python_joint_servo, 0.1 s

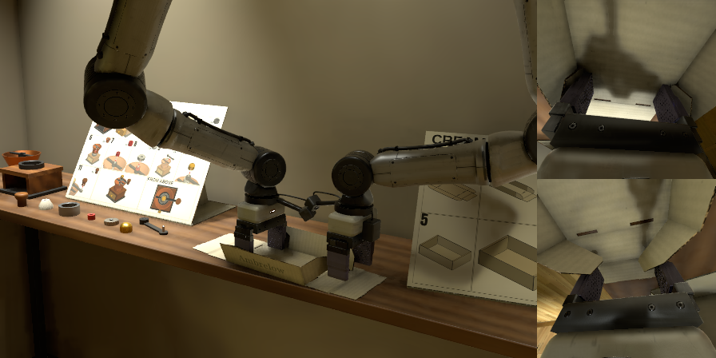R joints -13 16 -55 99 -3 -79 15, 146 -48 33, 1 -1 -100, 66 -75 1, 80. L joints 27 24 -87 86 31 -66 -65, 295 91 14, 0 0 -100, -66 75 0, 94. Torso joints 602. Base. Camera -807 314 440, 95 -20 -24, -20 -98 2
right.servo_j([-0.234, 0.272, -0.952, 1.734, -0.046, -1.382, 0.262])
right.gripper.move(0.080)
left.servo_j([0.463, 0.425, -1.524, 1.496, 0.533, -1.150, -1.132])
left.gripper.move(0.094)
torso.move(0.602)
base.move(0.000, 0.000, 0.000)

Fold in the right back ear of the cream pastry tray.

right.servo_j([-0.213, 0.236, -0.956, 1.703, -0.050, -1.392, 0.260])
right.gripper.move(0.074)
left.servo_j([0.457, 0.417, -1.526, 1.471, 0.529, -1.129, -1.136])
